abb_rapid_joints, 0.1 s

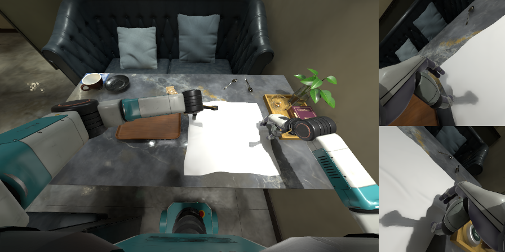R joints -10 43 4 111 37 -59 10, 429 -368 29, 0 0 -100, 100 5 0, 58, tips 15 11 122, 24 84 123, 6 84 123, -9 31 79, -18 32 70. L joints 58 22 -85 98 20 -80 83, 517 -15 51, 0 0 -100, -100 -4 0, 57, tips 15 -12 122, 24 -83 122, 6 -84 123, -9 -31 78, -18 -32 70. Torso joints 410. Camera 115 1 564, 53 1 -85, 2 -100 0
T_ROB_R: MoveAbsJ [-10.0,42.5,4.1,111.2,36.5,-58.8,10.0], vmax, fine, tool0;
T_ROB_R: g_MoveTo 58.3;
T_ROB_R: Set_thumb [14.5,11.0,122.2];
T_ROB_R: Set_index [23.8,84.4,123.2];
T_ROB_R: Set_middle [6.2,84.2,122.6];
T_ROB_R: Set_ring [-8.7,31.1,78.6];
T_ROB_R: Set_little [-18.2,32.3,70.2];
T_ROB_L: MoveAbsJ [58.4,21.8,-85.1,98.1,19.9,-79.8,82.9], vmax, fine, tool0;
T_ROB_L: g_MoveTo 57.2;
T_ROB_L: Set_thumb [14.9,-11.6,122.5];
T_ROB_L: Set_index [24.2,-83.4,122.5];
T_ROB_L: Set_middle [6.2,-84.3,122.8];
T_ROB_L: Set_ring [-8.6,-31.4,78.1];
T_ROB_L: Set_little [-18.5,-32.4,70.2];
Set_torso [410.1];

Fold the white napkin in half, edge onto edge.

T_ROB_R: MoveAbsJ [-10.2,42.6,4.3,111.4,36.6,-58.8,10.1], vmax, fine, tool0;
T_ROB_R: g_MoveTo 58.6;
T_ROB_R: Set_thumb [14.6,10.0,121.4];
T_ROB_R: Set_index [23.7,84.4,123.2];
T_ROB_R: Set_middle [6.7,84.2,122.5];
T_ROB_R: Set_ring [-8.7,31.0,78.1];
T_ROB_R: Set_little [-17.8,32.8,70.4];
T_ROB_L: MoveAbsJ [56.8,24.2,-87.6,107.2,17.6,-85.2,87.5], vmax, fine, tool0;
T_ROB_L: g_MoveTo 57.3;
T_ROB_L: Set_thumb [14.7,-11.5,122.5];
T_ROB_L: Set_index [24.1,-83.6,122.5];
T_ROB_L: Set_middle [6.2,-84.8,123.1];
T_ROB_L: Set_ring [-8.6,-31.3,77.7];
T_ROB_L: Set_little [-18.2,-32.6,70.7];
